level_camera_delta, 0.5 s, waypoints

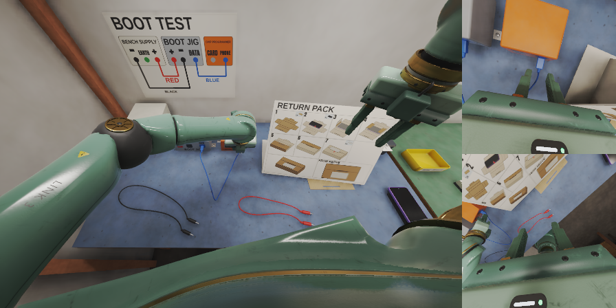R 292 249 225, 0 100 0, 82 0 -57, 50. L 33 517 395, 0 93 36, 100 0 0, 30. Base. Head -13 55. Camera 602, 0 82 57, 100 0 0

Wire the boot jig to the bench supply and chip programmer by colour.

R500500500 L436485414502569499500 B500500500
